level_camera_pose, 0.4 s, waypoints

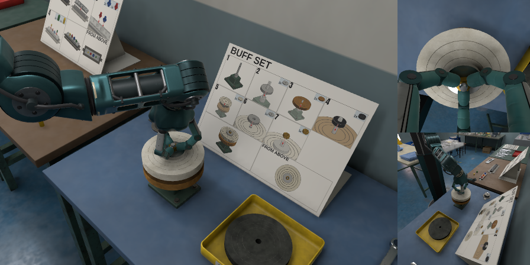R -49 589 620, 0 100 0, 56 0 -83, 12, tips 0 -15 135, 12 7 136, -13 7 136. Base. Camera 726, 1 65 76, 100 -2 0
R488647405500600500556500417012t500500500i500500500m500500500 B500500500

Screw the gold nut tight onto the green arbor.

R488647405500600500538500407000t500512492i482489485m518489484
